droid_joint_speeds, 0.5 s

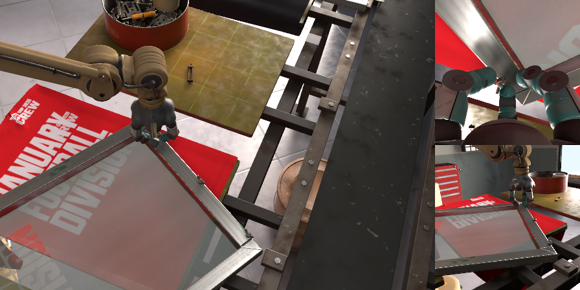R joints 13 62 118 0 90 -146, 733 -157 52, 0 0 -100, -69 73 0, 24, tips 0 -26 119, 21 12 118, -15 9 122. Torso joints 228. Camera 542 -850 1001, 27 52 -81, 92 -39 6

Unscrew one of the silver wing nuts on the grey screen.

[0.00, 0.00, 0.00, 0.00, 0.00, 2.01, 0.66, 0.000, 0.002, 0.000, 0.004, 0.003, 0.002, -0.004, 0.003, 0.001, 0.000]
